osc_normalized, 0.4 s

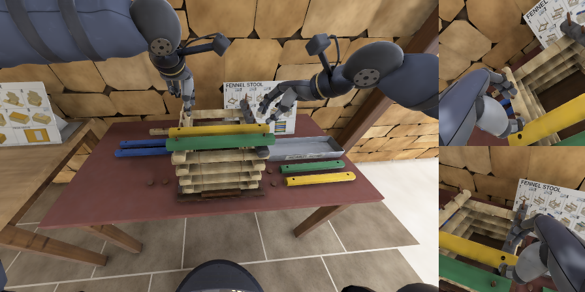R 502 -147 327, -3 52 -85, 100 6 0, 41, tips 15 19 124, 23 75 125, 6 75 126, -10 40 66, -21 39 60. L 525 83 342, 0 0 -100, -100 -7 0, 42, tips 15 -18 124, 23 -75 126, 6 -75 125, -10 -40 66, -21 -39 60. Base. Head -1 45. Camera 132 -1 567, 71 -1 -71, -2 -100 0

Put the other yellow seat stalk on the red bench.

[0.000, 0.000, 0.000, 0.000, 0.000, 0.000, 0.14, 0.000, 0.000, 0.000, 0.000, 0.000, 0.000, 0.000, 0.000, 0.000, 0.000, 0.000, 0.000, 0.000, 0.000, 0.000, -0.175, -0.406, -0.050, 0.000, 0.000, 0.000, 0.13, 0.000, 0.000, 0.000, 0.000, 0.000, 0.000, 0.000, 0.000, 0.000, 0.000, 0.000, 0.000, 0.000, 0.000, 0.000, 0.000, 0.000, 0.000, 0.000, 0.000]
